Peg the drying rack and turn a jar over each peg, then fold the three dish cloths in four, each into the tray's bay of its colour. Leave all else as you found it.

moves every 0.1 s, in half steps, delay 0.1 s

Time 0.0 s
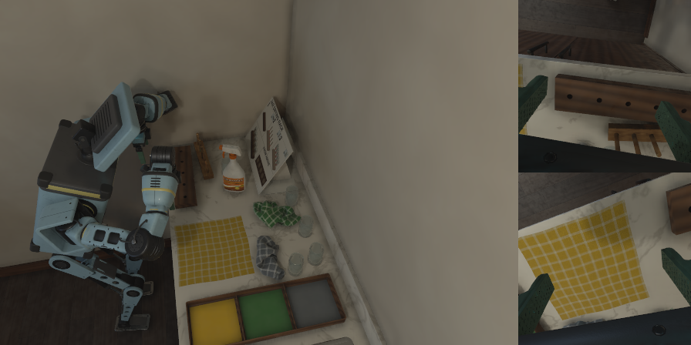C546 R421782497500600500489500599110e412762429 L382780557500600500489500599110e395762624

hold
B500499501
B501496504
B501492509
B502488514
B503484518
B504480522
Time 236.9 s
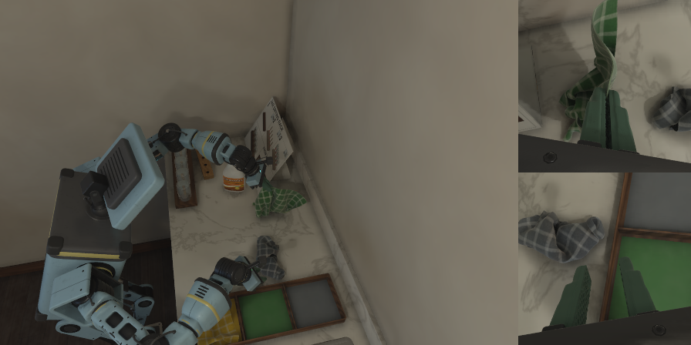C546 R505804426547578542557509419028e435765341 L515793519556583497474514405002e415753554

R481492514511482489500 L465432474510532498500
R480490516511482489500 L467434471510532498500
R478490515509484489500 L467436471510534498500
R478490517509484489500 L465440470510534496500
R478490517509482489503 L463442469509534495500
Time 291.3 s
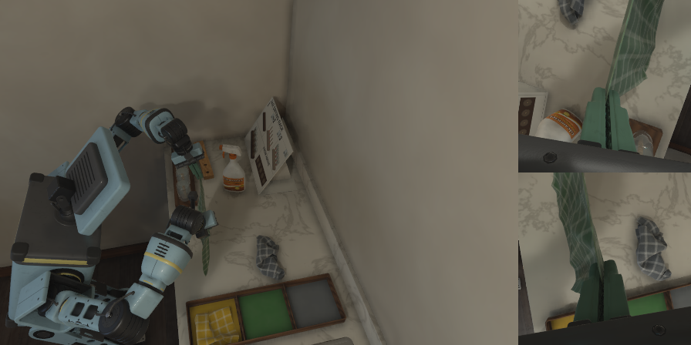C546 R461766449517585550593469521002e416744357 L448765507534593486407531479002e375741562

hold
hold
hold
hold
hold
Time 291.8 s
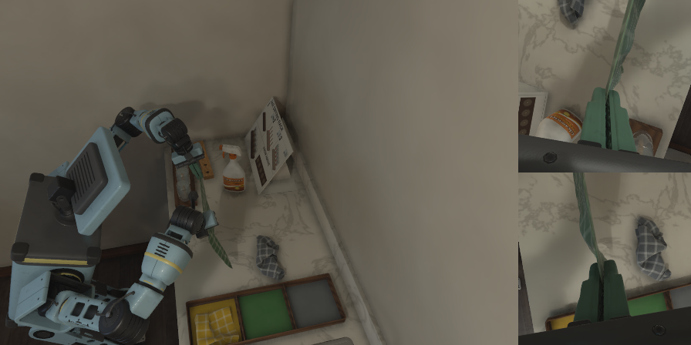C546 R461765449517585550593469521002e416744357 L448765507534593486407531479002e375741562

hold
hold
R479512493496502490500 L474510495502500490500
R455526487492506477500 L447518491502502481500
R444532485492508473500 L435520490501502477500
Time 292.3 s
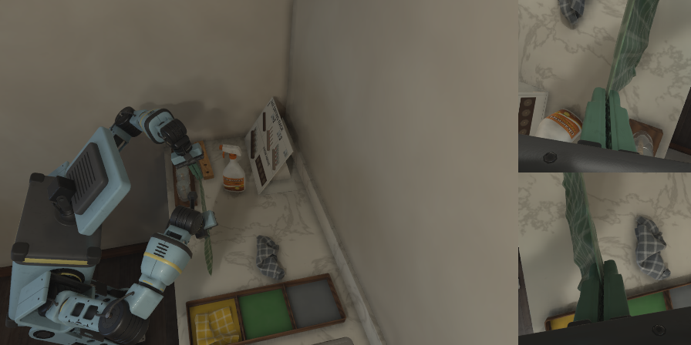C546 R460767448519585549592467521002e415743356 L447766507536592486408533479002e373741564

R450532485491506475500e484506467 L439520489503502477500
R474540489492504483500e499516482 L465532491503502484500
R500548496494504493500 L493542497499502493500
R516546503497502501500 L514546504
R523544508498500504500 L523542508499500502500
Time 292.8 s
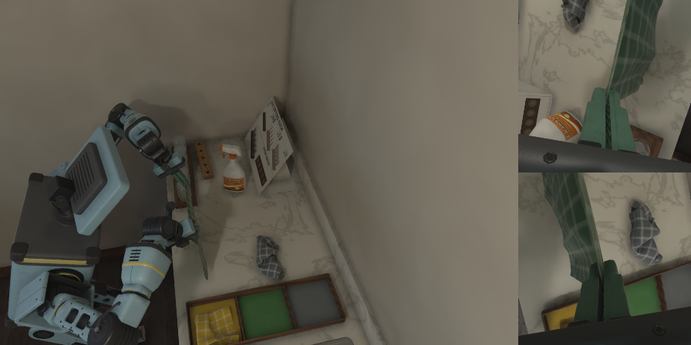C546 R450777445538583542585452519002e412745348 L435773504551585486414548481002e365745573

R527540507498500504500 L529538508500500504500
R533540505498500504500 L534536508500500504500
R537540505499500506500 L538540508498500506500e518514494
R537538505499500506500 L537542509498500506500
R536538507500500504500 L537540511500500504500
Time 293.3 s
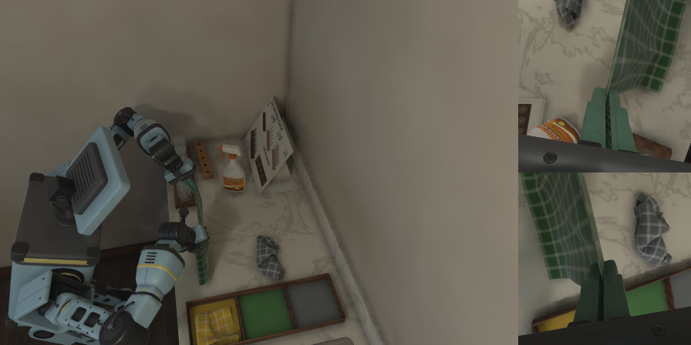C546 R458788447534585541588456520002e417750352 L443785506547587485412544481002e369750573

R536538507498500504500 L537538511500500504500
R538536508498500506500 L539538510500500504500
R538536508e515512522 L539540510500500504500
R538536508500500504500 L537540511498498506500
R536536507499500506500 L535540509498498506500
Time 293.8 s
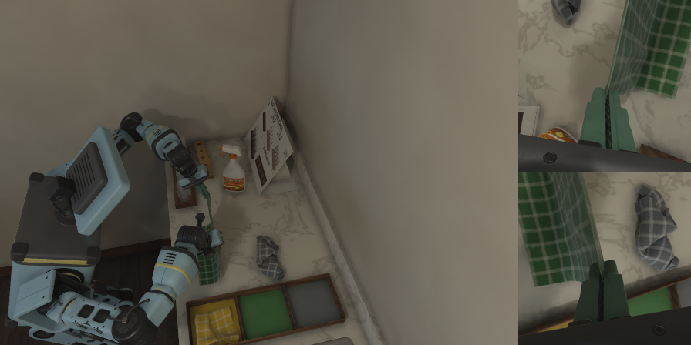C546 R468799450529587540590460520002e422755357 L454795509542589485410539481002e375755571

R536538507498500506500 L535540509500500504500
R536540507498500506500 L537538509500500504500
R536538507500502504500 L537536509498500506500
R536538507500500504500 L537536509498500506500
R534540506498500506500 L536536507500500504500
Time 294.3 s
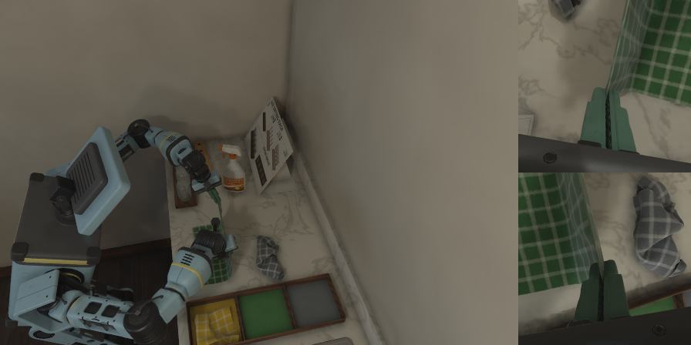C546 R478809452525589539592466520002e426761363 L464806511538591483408534480002e382761567

R530540506498500506500 L534534506500500504500
R520524504 L522522505
R506508502
hold
hold
